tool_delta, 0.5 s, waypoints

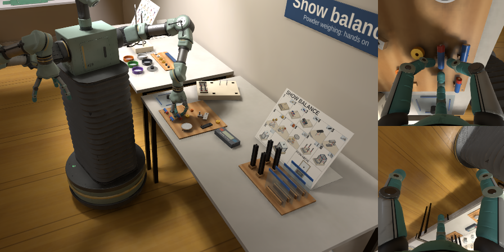R -582 725 1262, 0 100 0, 77 0 64, 142, tips 0 -82 147, 71 41 147, -71 41 147. L -41 1006 1553, 0 100 0, -57 0 -82, 27, tips 0 22 146, 19 -11 146, -19 -11 147. Base. Camera 1029, 1 58 82, 100 -2 0

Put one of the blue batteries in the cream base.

R500500500500500500500 L500500505500500501489t500495500i492505500m504502500 B500500500
